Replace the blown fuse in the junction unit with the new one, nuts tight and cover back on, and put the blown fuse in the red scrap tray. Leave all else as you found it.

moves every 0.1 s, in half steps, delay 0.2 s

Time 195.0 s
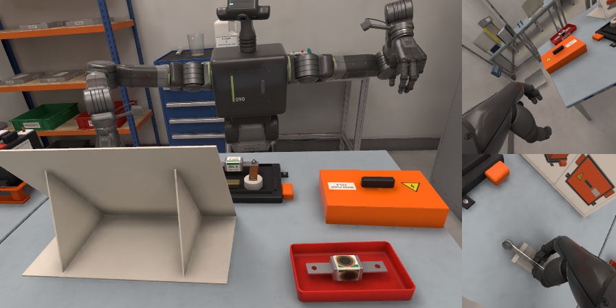C528 R411611451504584554493554416005t515536624i523557625m507556625r490543556l478542551e382553518 L624568475500600500501500600058t515490624i524417625m507417625r490459566l479461559e652570553

hold
R500496500492502500500t500496500i500505500m500505500r500498503l500499504
R500496502478504502500t500495500i501505500m500506500l500499503
R499494506464506503500t500494500i501506500m499506500r500498507l501498506
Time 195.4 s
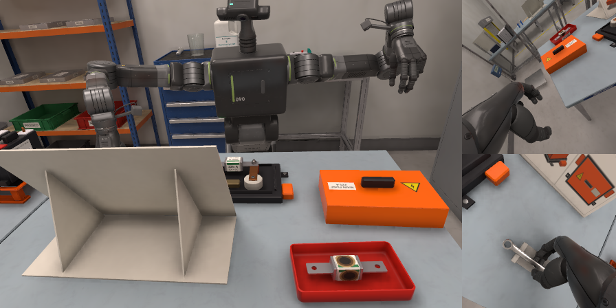C528 R411611451504584554493554416011t515534624i523560625m507559625r490543556l478542551e382553518 L624568475500600500501500600058t515490624i524417625m507417625r490459566l479461559e652570552

R499494506458504504500t500494500i501505500m499505500r500500504l500500503
R499492506458502504500r500500503l500500503
R501490506458500504500r500500502
R499488504462500503500r500500502
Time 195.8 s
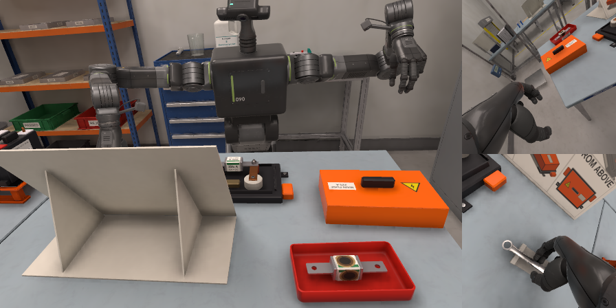C528 R411610451504593536490536407024t515528624i524566625m506567625r490541562l478540557e379557528 L624568475500600500501500600058t515490624i524417625m507417625r490459566l479461559e652570552

R497488505468500502500r500500502l501500501
R495488503476500503500
R493490505478500502500r500499501
R489486504484500501500r500499501l500499501
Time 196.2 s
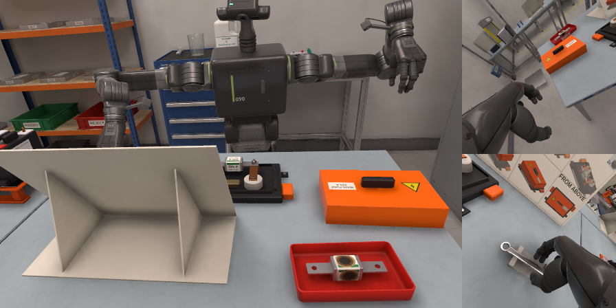C528 R411608451501599511489511401028t515525624i524568625m506568625r490541565l478540558e377564539 L624568475500600500501500600058t515490624i524417625m507417625r490459566l479461559e652570552

R484480503
R486480501
R492490500
R498496498500500500500
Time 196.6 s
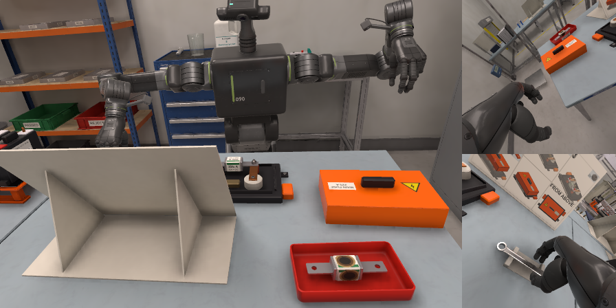C528 R409606451500600500489500401028t515525624i524568625m506568625r490540566l478539559e376568545 L624568475500600500501500600058t515490624i524417625m507417625r490459566l479461559e652570552

hold
hold
R500500500
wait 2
R502500498
hold
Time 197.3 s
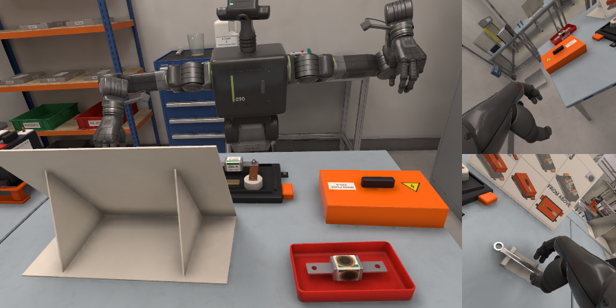C528 R408604451500600500489500401028t515525624i524568625m506568625r490540566l478539559e376568546 L624568475500600500501500600058t515490624i524417625m507417625r490459566l479461559e652570552

hold
hold
R500516500
R500530500500502500500
R500536502
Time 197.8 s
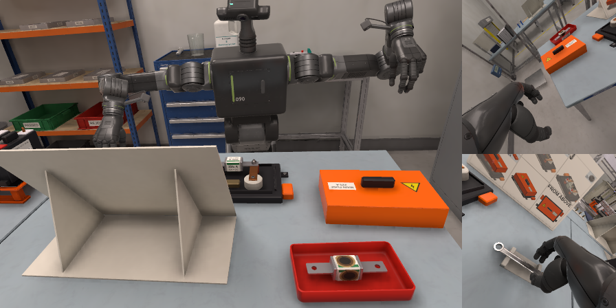C528 R408605451500600500489500401028t515525624i524568625m506568625r490540566l478539559e376568545 L624568475500600500501500600058t515490624i524417625m507417625r490459566l479461559e652570552

R500528500
R500522500
R500520500
R500512500
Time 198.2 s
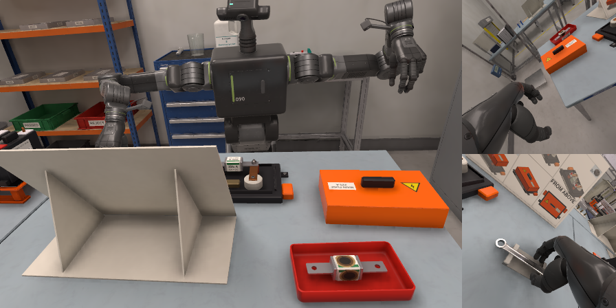C528 R408610451500600500488500401028t515525624i524568625m506568625r490540566l478539559e376569546 L624568475500600500501500600058t515490624i524417625m507417625r490459566l479461559e652570552

Rt500500501
Rt501503500i500499500m500499500
Rt501510498i499496499m500496499r500501498l501501498
Rt502516496i499492498m500493498r500500497
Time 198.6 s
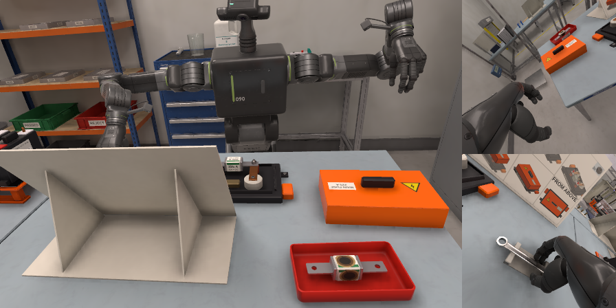C528 R408612451500600499488499401028t515525624i524568625m506568625r490540566l478539559e376569546 L624568475500600500501500600058t515490624i524417625m507417625r490459566l479461559e652570553

R500500500t501513497i499494499m500495499r500500497l501501497
R499492496t501499501i501504502m500504502r500500502l500500501
R499488494t500497501i501505502m500503502l500499503
Rt500500501i500500501m500498500r500500502l500499502
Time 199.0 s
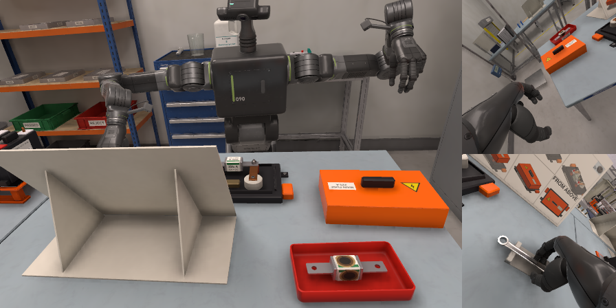C528 R408612452500600500488500401018t515530623i523562624m506562623r490540563l479540557e376569546 L624568475500600500501500600058t515490624i524417625m507417625r490459566l479461559e652570552

Rt500501500i500498500m500498500r500500501
Rt500506499i500496499m500498499r500500499
Rt500501501i500497500m500499501r500500501
Rt500503500i500498500m500499500r499500500
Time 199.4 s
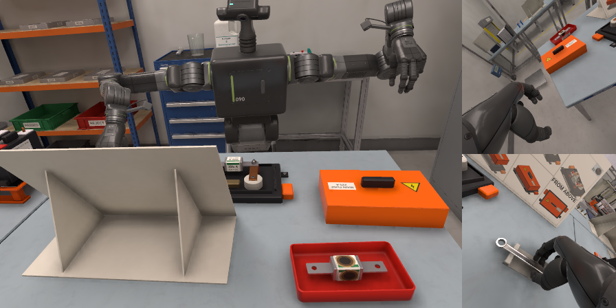C528 R408611451500600500488500401018t515531624i523564626m506563625r490540566l479539559e376569546 L624568475500600500501500600058t515490624i524417625m507417625r490459566l479461559e652570553

Rt501510497i499495498m500495498r500500498l500500498
Rt499500500i500499500m500499500r500501500l500500501
Rt500497501i500501501m500501501r500500501l500500501
Rt500505499i500498500m500498500r500500501l501500500
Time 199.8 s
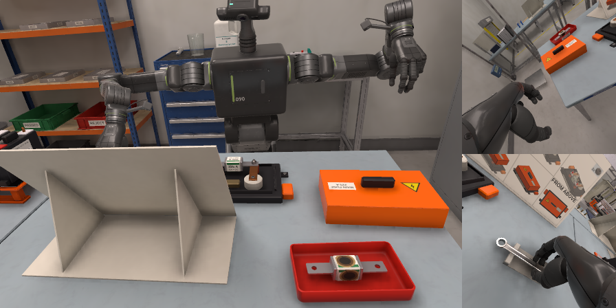C528 R408611451500600500488500401012t515535624i523561625m506562625r490540565l479539559e376569546 L624568475500600500501500600058t515490624i524417625m507417625r490459566l479461559e652570552

Rt502515495i499492497m500493497r500500497l501500497
Rt502521492i499489496m499490495
Rt502518493r500500497l501500497
R500498500r500500497l501500498
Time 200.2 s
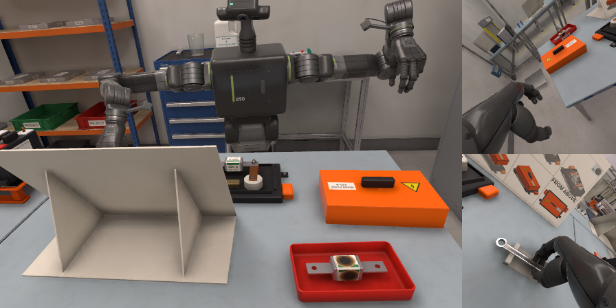C528 R408611451500600500488500401010t515536624i523560625m506561625r490540565l479539558e376569546 L624568475500600500501500600058t515490624i524417625m507417625r490459566l479461559e652570552

Rm500497500l500500498
Rr500500497l500500498
Rl500500498
Rt501507498m500497499r500501497l500501498
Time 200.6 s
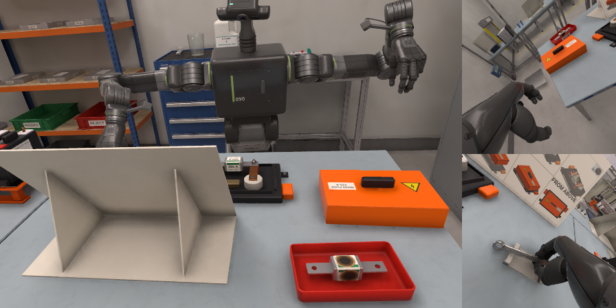C528 R408611451500600500488500401000t516547620i523555623m505554622r490540561l479539555e376569546 L624568475500600500501500600058t515490624i524417625m507417625r490459566l479461559e652570552

Rt501505499i499496499m500498500
Rt500503500i499497500m500499500r500501498l500501499
Rt500501500i499498500r500501498l500501499
Rt500498501i500499500m500500501l500501499
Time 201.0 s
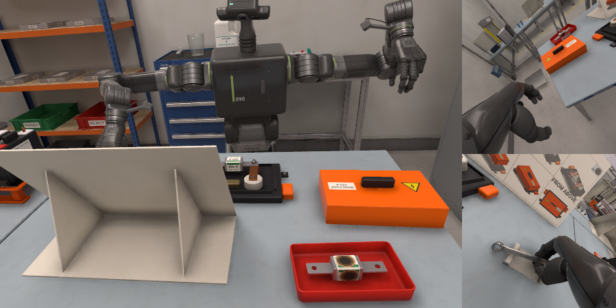C528 R408611451500600500488500401000t516548620i523554623m506553622r490541558l479540553e376569546 L624568475500600500501500600058t515490624i524417625m507417625r490459566l479461559e652570552

Rt500497501m500501501r499501499l500501499
R500498498508504500500t500499501r499501500
R499498496520508498500
R499498494530510498500m500499500r500501500
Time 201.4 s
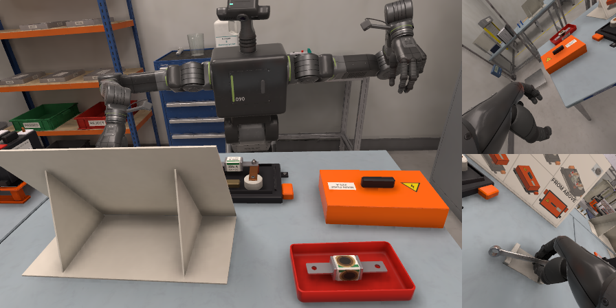C528 R408611451500600500488500401000t516545622i523555624m506554624r490542556l478541551e376569546 L624568475500600500501500600058t515490624i524417625m507417625r490459566l479461559e652570552

R499498494535512499500t500502500i499498500
R499498496537514501500t500502499e509456435
R501498496537514501500m500498499
R501498496537514501500t501503499i500497499
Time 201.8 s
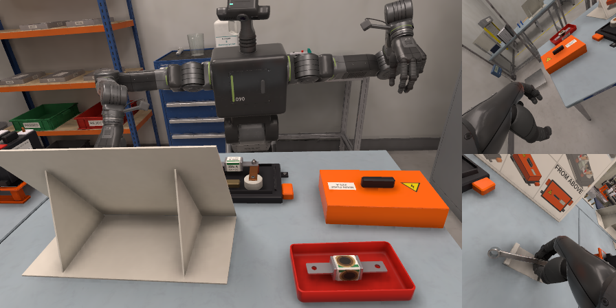C528 R408611451502599514483514402000t516544622i523555624m506554624r490543556l478542551e377564537 L624568475500600500501500600058t515490624i524417625m507417625r490459566l479461559e652570553

R499500496537512501500e522460436
R499498496529508500500
R500498498516504501500t500499500i500499500m501500500
Rt500499500m500500501
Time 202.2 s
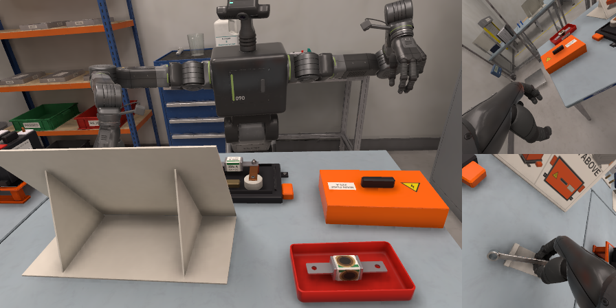C528 R408611451504591540473540412000t516545622i523554625m506554624r490543556l478542551e380556525 L624568475500600500501500600058t515490624i524417625m507417625r490459566l479461559e651569553

Rt500501500i500499500m499500500
R498498500t500500499i500501500m499501500
Rt500499500i500502500m500502500
Rt500497500i500503500m500503500
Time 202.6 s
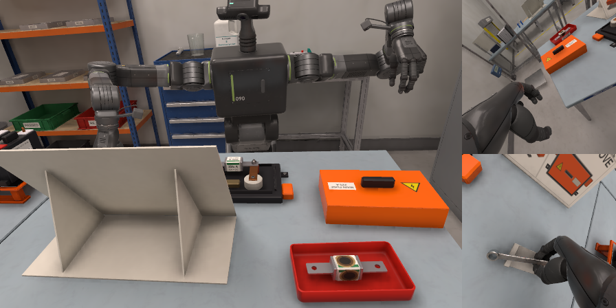C528 R408611451505588547472546416000t515544623i524554625m506554624r490543556l478542551e381553521 L624568475500600500501500600058t515490624i524417625m507417625r490459566l479461559e652569553

Ri500503500m500504500
Rt500497500i500503500m500506500
hold
Rm500506501
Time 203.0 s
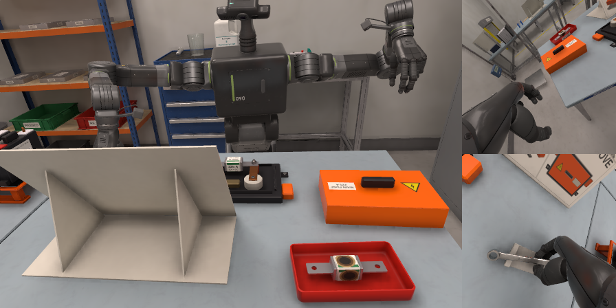C528 R408610451505588547472546416000t515542622i524557625m506555623r490543556l478542551e381553521 L624568475500600500501500600058t515490624i524417625m507417625r490459566l479461559e652569553

Rt500499500m500505501
R498498500494496499500t500493501i500505500m500510502r500498502l500499501
R498496500481490498500t500491501m500512502r500499504l501498505
R496496501471484496500t500490501i500506500m500512502r500499503l500499504
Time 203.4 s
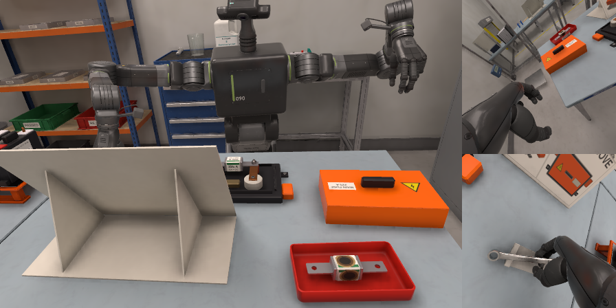C528 R408610451505588547472546416004t515540622i524560625m506558623r490543556l478542551e381553521 L624568475500600500501500600058t515490624i524417625m507417625r490459566l479461559e652569553

R496496503464482495500t500492501i500506500m500510501r500499506l500499503
R499494504463482497500t500494501m500505501r500499505l500500502
R501490506461484500500m501500500r500499505
R501486504462488502500i500500501m500495500r500500502l501500502
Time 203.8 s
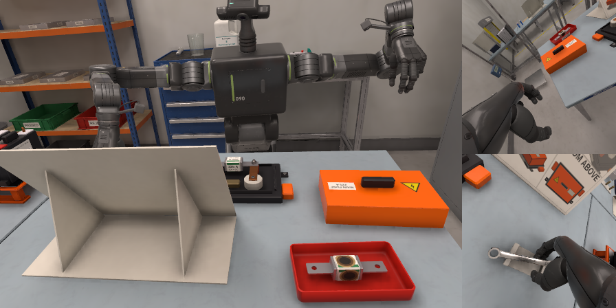C528 R408610451503595532481532407026t515529624i524567625m506572625r490541561l478540555e378558530 L624568475500600500501500600058t515490624i524417625m507417625r490459566l479461559e651569553

R501484506462492502500i500499500m500494499r500500501
R501480504470496502500m500496500l500500502e498538549
R501476504484500501500l500500502e499522527
R500480500e501508506
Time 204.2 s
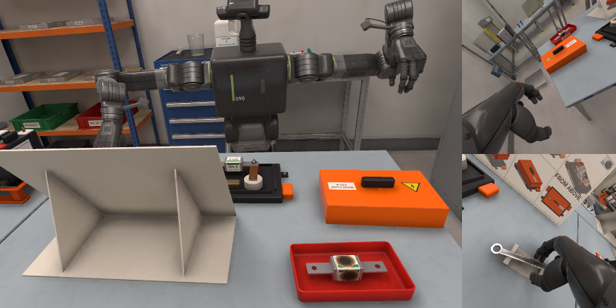C528 R408608451500600507489507401029t515525624i524569626m506570625r490540566l479540558e376566542 L624568475500600500501500600058t515490624i524417625m507417625r490459566l479461559e651569553

R500488498500500500500
hold
hold
R500498500
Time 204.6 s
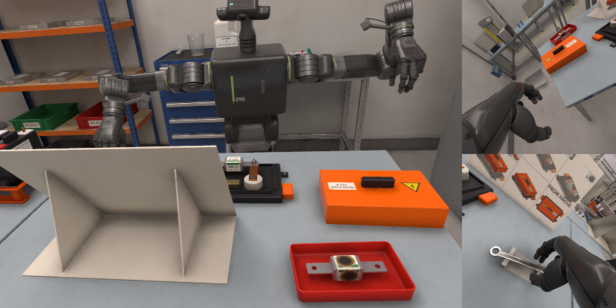C528 R408605451500600500489500401028t515525624i524568625m506568626r490540566l478540559e376569545 L624568475500600500501500600058t515490624i524417625m507417625r490459566l479461559e652570552

R500500500500498500500m500499500
R501506496498488500500t500505499i500498500m500497499
R500514492494476499500t500502500m500497500
R498520492494472499500t500503500i500499500m500498500
R497522495494474499500t501509498i499496499m500495498r500500498l501500498
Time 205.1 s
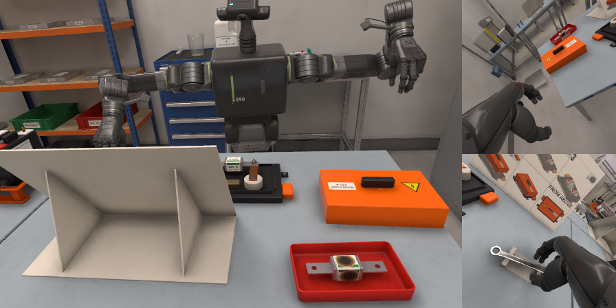C528 R408605451500600499492499400026t515526624i524568625m506567625r490540566l478540559e376569545 L624568475500600500501500600058t515490624i524417625m507417625r490459566l479461559e652570552

R497520496t500502500i500499500m500498500r500500501l501500500
R500518498t500498501m500501501r500500501
R502510498500498500500
hold
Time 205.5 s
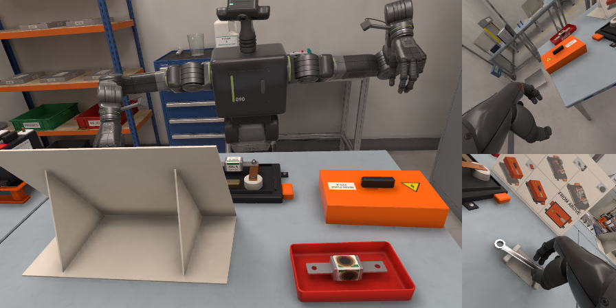C528 R408609449500600496508496400016t516533623i523565625m506563624r490540565l479540558e377570548 L624568475500600500501500600058t515490624i524417625m507417625r490459566l479461559e652570552

R500500500m500501500
Ri500499501m500499500
hold
Ri500499500
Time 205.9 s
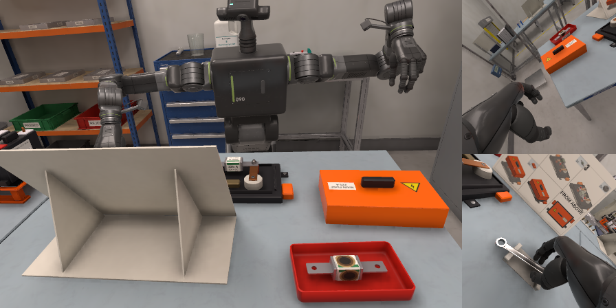C528 R408611449500600496509496401021t515529625i524565625m506565626r490540566l479539559e377570548 L624568475500600500501500600058t515490624i524417625m507417625r490459566l479461559e652570552

hold
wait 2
R500498498500502500500t500503500i500497500m500497500
Rt500506499m500497499r500500499
Rt500503500m500498500r500501500
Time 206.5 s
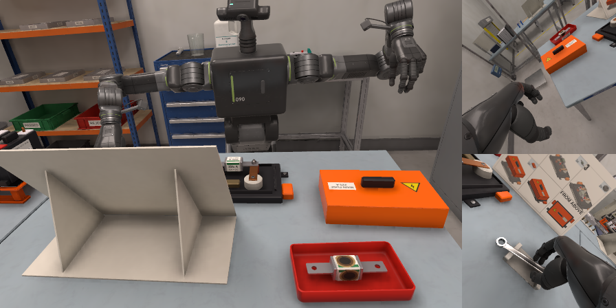C528 R408611449500600496509496401020t515529625i524564625m506564626r490540566l479539559e377570548 L624568475500600500501500600058t515490624i524417625m507417625r490459566l479461559e652570552

Rr500501500
Rt500502500i500497500m500497500r500500501
Rt500505499m500497499r500499500
Rt501513496i499493498m500494497r500500497l500500498
Rt502520492i498490496m499491495
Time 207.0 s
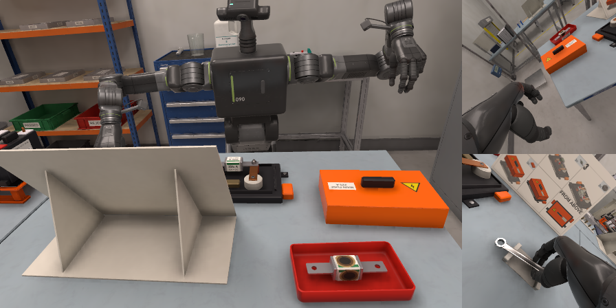C528 R408611449500600496508496400012t515533625i524560626m506560626r490540566l479540559e377570548 L624568475500600500501500600058t515490624i524417625m507417625r490459566l479461559e652570552

Rt502518493i498492496m499492496r500500497l500500497
Rt501517494i499492497m499492497r500500497
Rt502519494i499490497m500491497r500500497l501500498
Rt502519493m500491496r500500497l501501498
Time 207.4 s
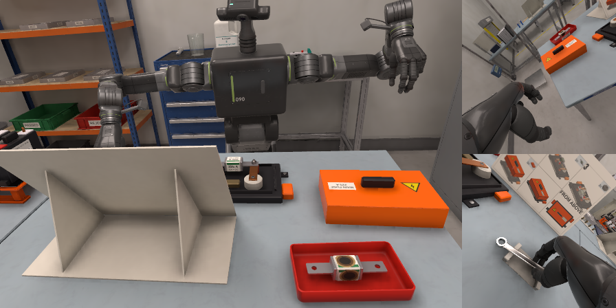C528 R408611449500600496508496400009t516535624i523559625m506559625r490540563l479540557e377570548 L624568475500600500501500600058t515490624i524417625m507417625r490459566l479461559e652570552

Rr500500497l500501498
Rt501517494i498491497m499491496l500500498
Rt501515495i498492497m499493497r500501497l500500498
Rt501513496i498493498l500501498
Rt501512496i499494498m500494498
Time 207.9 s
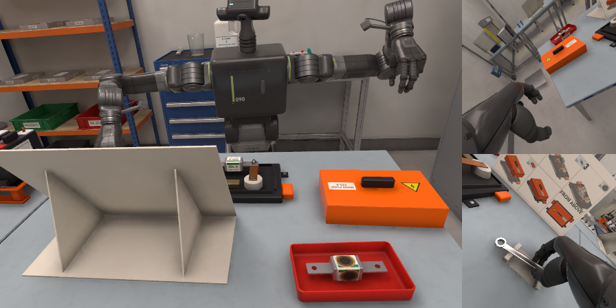C528 R408611449500600496508496400009t515535624i524559625m507559625r490540559l479540554e377570548 L624568475500600500501500600058t515490624i524417625m507417625r490459566l479461559e652570552

Rt501511496m500495498r499501499l500501499
hold
Rt501510497i499495498r500501499
Rt501511497r500502499
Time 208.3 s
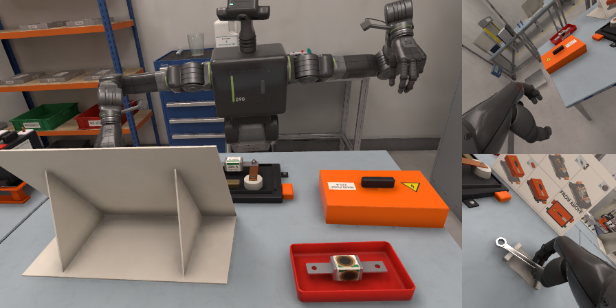C528 R408611449500600496508496400010t515535624i524559625m507560625r490541557l478541552e377570548 L624568475500600500501500600058t515490624i524417625m507417625r490459566l479461559e652570552

Rt501513496i499494498m499494498
Rt501515495i499493498m499494497
Rt501514495
Rt501507498i499496499m500497499
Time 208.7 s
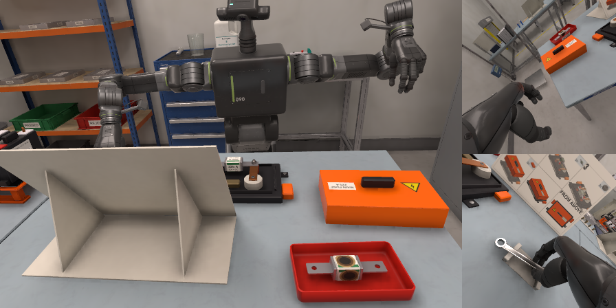C528 R408611449500600496508496400010t515535624i524559625m506559625r490543556l478542551e377570548 L624568475500600500501500600058t515490624i524417625m507417625r490459566l479461559e652570552

Rt500499500i500500499m501500500
Rt500499500i500501500m500501500
Rt500499500i500502500m500502500
Rt500499500
